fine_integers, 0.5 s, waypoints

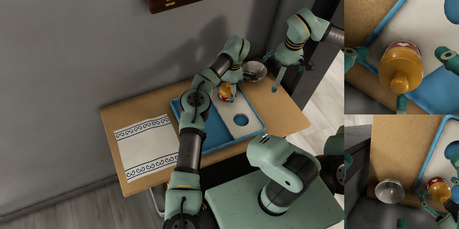R 456 -339 199, 6 -2 -100, 26 97 0, 142, tips 0 -82 147, 71 41 147, -71 41 147. L 545 -186 76, 4 -3 -100, -96 26 -5, 104, tips 0 60 147, 52 -30 146, -52 -30 146. Base. Camera -74 246 1006, 53 -15 -84, -35 -94 -5
45633,-33910,19931,4051,30490,-143,14210,0,-8183,14668,7075,4073,14674,-7074,4075,14674,54466,-18599,7598,-19024,24814,-754,10350,0,5985,14666,5170,-3003,14643,-5173,-2962,14645,0,0,0

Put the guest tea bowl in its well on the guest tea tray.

45611,-33871,19961,4051,30489,-145,14210,0,-8180,14669,7073,4070,14675,-7073,4070,14675,52609,-15230,14334,-21398,22574,-1253,10281,0,5886,14666,5071,-3004,14642,-5074,-2961,14645,-7,-5,-2
